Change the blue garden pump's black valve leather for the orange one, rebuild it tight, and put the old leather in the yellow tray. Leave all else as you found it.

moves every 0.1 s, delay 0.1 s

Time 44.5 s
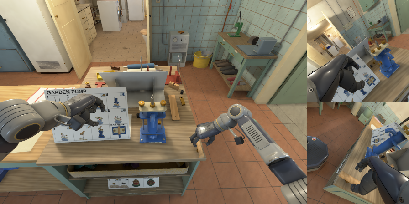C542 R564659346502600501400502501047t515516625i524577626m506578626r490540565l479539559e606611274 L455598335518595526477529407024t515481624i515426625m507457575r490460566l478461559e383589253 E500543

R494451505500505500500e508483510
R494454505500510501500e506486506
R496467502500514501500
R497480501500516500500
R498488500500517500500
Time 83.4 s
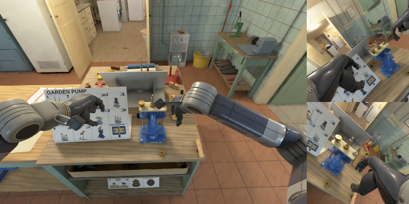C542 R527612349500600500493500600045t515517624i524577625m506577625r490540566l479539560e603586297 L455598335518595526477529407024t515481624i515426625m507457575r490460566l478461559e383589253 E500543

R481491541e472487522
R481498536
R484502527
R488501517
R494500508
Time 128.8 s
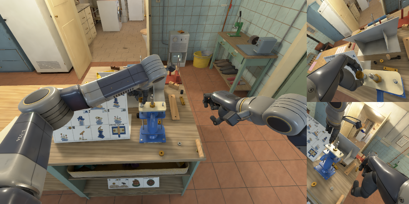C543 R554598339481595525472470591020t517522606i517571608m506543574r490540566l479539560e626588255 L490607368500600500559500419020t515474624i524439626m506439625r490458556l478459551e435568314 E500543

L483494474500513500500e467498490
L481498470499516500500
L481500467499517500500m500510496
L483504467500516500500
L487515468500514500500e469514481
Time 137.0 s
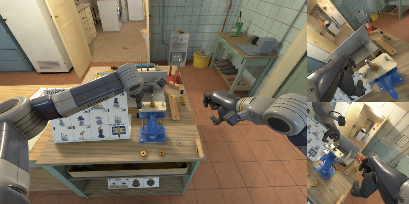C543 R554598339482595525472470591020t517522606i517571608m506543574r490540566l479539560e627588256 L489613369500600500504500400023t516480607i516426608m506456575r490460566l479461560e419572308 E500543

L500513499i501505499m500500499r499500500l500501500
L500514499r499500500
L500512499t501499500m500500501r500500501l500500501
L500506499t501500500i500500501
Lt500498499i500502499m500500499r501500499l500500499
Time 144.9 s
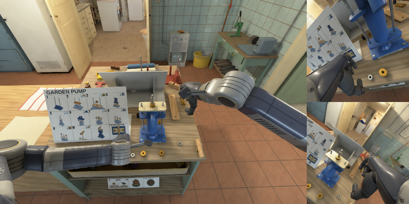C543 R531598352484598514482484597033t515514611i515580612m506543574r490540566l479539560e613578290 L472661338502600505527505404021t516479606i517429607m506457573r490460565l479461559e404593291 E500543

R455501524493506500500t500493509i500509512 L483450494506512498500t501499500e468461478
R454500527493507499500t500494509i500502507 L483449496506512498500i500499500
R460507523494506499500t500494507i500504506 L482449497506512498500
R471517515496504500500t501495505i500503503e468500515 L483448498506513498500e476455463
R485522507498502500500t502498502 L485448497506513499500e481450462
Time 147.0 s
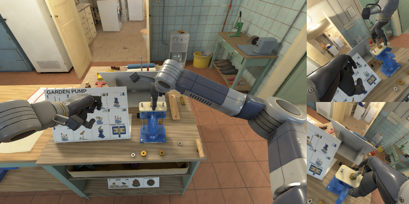C543 R504609368487599500496500600051t515501625i515592626m506543574r490540566l479539560e584574311 L454599335517595526478529407020t517477606i517428608m506457574r490460566l479461560e380546246 E500543

Ri501501500 L501499499
Rt500498500i502503500m500500507
Rt500493500i505508500m499508528
Rt500489499i506511499m499535546
Rt500489499i507510499m500559542
Rm501548524
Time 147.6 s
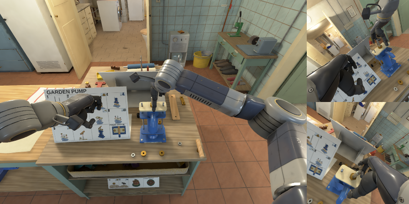C543 R504609368487599500496500600066t515495624i519600626m505551603r490540566l479539560e584574311 L454598335517595526478529407020t517477606i517428608m506457574r490460566l479461560e380546246 E500543

Rt500497499m501530504
Rm501513499
hold
hold
hold
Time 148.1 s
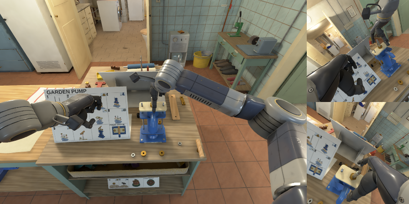C543 R504609368487599500496500600096t515488623i524604625m506605625r490540566l479539560e584574311 L454598335517595526478529407020t517477606i517428608m506457574r490460566l479461560e380546246 E500543

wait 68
R501506501t500510501i500494500m500493500
R501513503i500488500m500488500
R501515503t500509501i500489500m500488500
R501514502t500506500i500496500m500495500
R500513502500500501500t500505500i500499500m500499500
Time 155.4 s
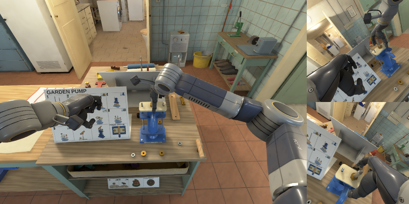C543 R504613369487599500496500600082t515498624i523593625m507596625r490540566l479539560e584576311 L454598335517595526478529407020t517477606i517428608m506457574r490460566l479461560e380546246 E500543

R500512501t500510501i500496500m500497500r500500498l500500498
R501507500t500501500i500499500m500498500r500501500l500499500
Rr500501500
Rt500496500i500502500r500500501l500500501
Rt500504500i500495500m500496500
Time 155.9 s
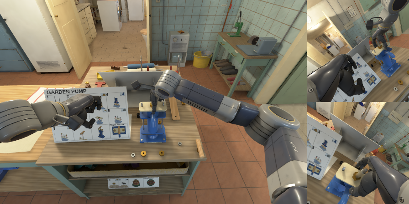C543 R504618370486599499496500600072t515505625i523591625m506592625r490540565l479539559e584579310 L454598335517595526478529407020t517477606i517428608m506457574r490460566l479461560e380546246 E500543

Ri500495500m500495500
Ri500495500m500495500
Rt500504500i500495500m500495500
Rt500504500i500495500m500495500
Rt500504500i500495500m500495500
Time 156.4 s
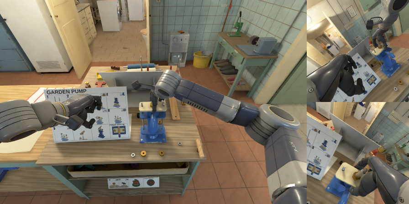C543 R504618370486599500496500600064t515507624i523586625m506587625r490540566l478539560e584579310 L454598335517595526478529407020t517477606i517428608m506457574r490460566l479461560e380546246 E500543

Rt500504500i500495500m500495500
Rt500499500i500495500m500495500
Ri500495500m500495500
Rt500501500i501500500m499500500
Rt501518498i500494499m500494498r500500498l501500499
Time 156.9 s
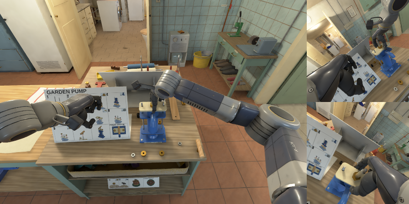C543 R504618370486599500496500600056t515509624i524580626m506580625r490540566l478539560e584579310 L454598335517595526478529407020t517477606i517428608m506457574r490460566l479461560e380546246 E500543

Rt502534494i499486498m500487497r500500497l501500497
Rt504545488i498479496m500480494
Rt504542488i498479496r500500497l501500497
Rt504544487i498476495m499478494r500500497l501500497
hold
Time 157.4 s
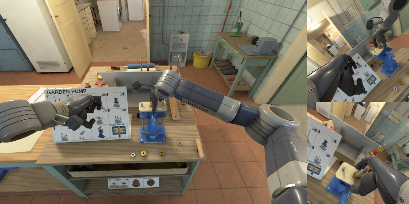C543 R504618370486599500496500600052t515513624i524579625m507579625r490540563l479539557e584579310 L454598335517595526478529407020t517477606i517428608m506457574r490460566l479461560e380546246 E500543

Rr500500497l500500498
Rl500500498
hold
R501498499t504544486r500501497l500501498
R500489499e499492502
R500479500e497486504
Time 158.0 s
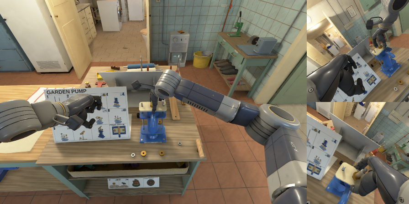C543 R504618370486599499496500600052t515512625i524579625m506579625r490540558l479540553e584579310 L454598335517595526478529407020t517477606i517428608m506457574r490460566l479461560e380546246 E500543

R500471500e497484504
R501467500i497477495r499501499l500501499e496485504
R501467500e498483503
R501470500
R501473500r500502499l500501500
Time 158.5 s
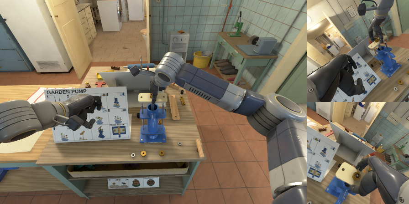C543 R504603371486599500496500600052t515512625i523579625m506579625r490541556l478541551e583572312 L454599335517595526478529407020t517477606i517428608m506457574r490460566l479461560e380547246 E500543

R500478500499500501500
R500487499
hold
hold
hold
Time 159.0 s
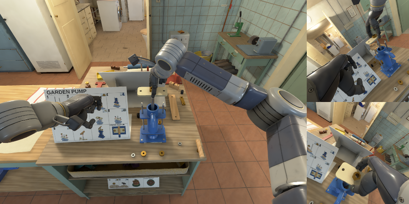C543 R504596371485599499496501600052t515512625i523579625m506579625r490543556l478542551e582567313 L454599335517595526478529407020t517477606i517428608m506457574r490460566l479461560e380547246 E500543

hold
R503498486
R504498471
R504497458e513499495
R504497451e514499494
R503500447e511502495
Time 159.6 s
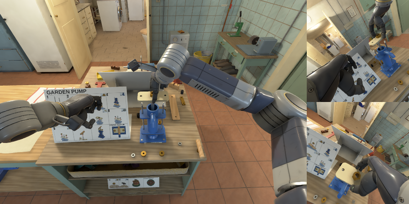C543 R504596363485599499496501600052t515513624i523579625m506579625r490543556l478542551e586568311 L454599335517595526478529407020t517477606i517428608m506457574r490460566l479461560e380546246 E500543

R501505446e507504496
R499514449499501499500t503541487i499483496m500475491e502508499
R498522455e499511500
R498534465e501519498
R500541477e503522495
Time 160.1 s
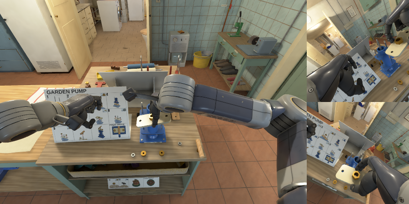C543 R505602334485599499497500600049t515514624i523575625m506581626r490543556l478542551e589571309 L454598335517595526478529407020t517477606i517428608m506457574r490460566l479461560e380546246 E500543

R500546488e503525493
R500548496e504525492
R500549499e504524491
R500550499e503523491
R500550498e502523490
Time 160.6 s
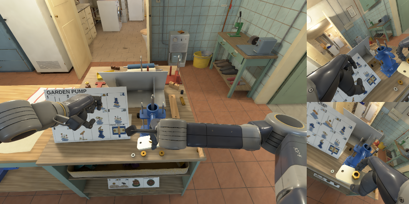C543 R504628328486599499497501600049t515514624i523575625m507581626r490543556l478542551e591585306 L454599335517595526478529407020t517477606i517428608m506457574r490460566l479461560e380546246 E500543

R501550500e501522490
R501548509e501519491
R501544518e499516493
R501540524e495512496
R500536525e492510499
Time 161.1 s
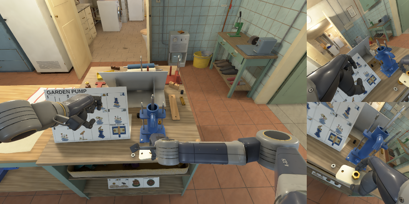C542 R504656332486599498497501600049t515514624i523575625m507580626r490543556l478542551e591596301 L454599335517595526478529407020t517477606i517428608m506457574r490460566l479461560e380546246 E500543

R500530518e493510498
R501525509e495509497
R502519503e496507497
R502515501t503530487i498480494m499483495e497507497
R502514499t503528488e498506498
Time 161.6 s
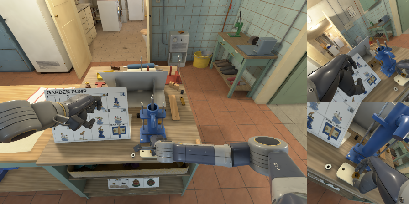C542 R504671341485599499497500600020t516533621i523568624m506567622r490543556l478542551e588601300 L454599335517595526478530407020t517477606i517428608m506457574r490460566l479461560e380547246 E500543

Rt503529488
hold
hold
R501509497t502524491i498486497m500489497
R501506497t501509498i499495499m500496499
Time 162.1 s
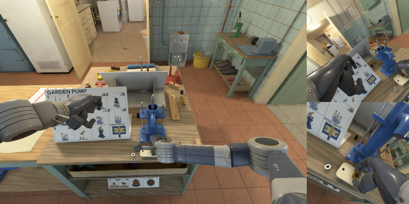C542 R504672342485599500497499600020t516531622i523566624m506565622r490543556l478542551e587601300 L454599336517595526478530407020t517477606i517428608m506457574r490460566l479461560e380547248 E500543

R501503497t500499500i500501500m500501500
R501498497t500501500i500499500m500499500
R501489497499500500500t500499500i500501500m500501500
R501478495t500499500i500501500m500502500e504489504
R501471485t500491500i500507499m500508500r500499501l500499501e507488503
